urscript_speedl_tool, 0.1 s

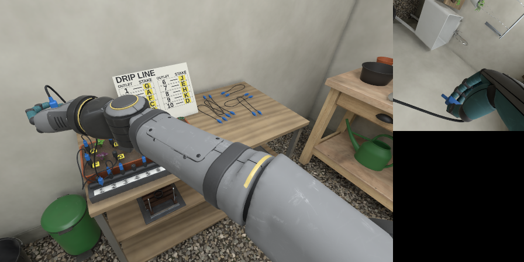R -282 227 351, -52 16 84, -85 0 -52, 8, tips 13 29 104, 18 49 105, 3 50 104. Base. Camera 1544, 0 63 78, 100 0 0

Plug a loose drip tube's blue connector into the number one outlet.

speedl(in_tool([0.072, -0.016, 0.007, 0.00, 0.00, 0.00]), a=5)
rq_move(255)
set_thumb([0.000, 0.000, 0.000])
set_index([0.000, 0.000, 0.000])
set_middle([0.000, 0.000, 0.000])
set_base([0.000, 0.000, 0.00])
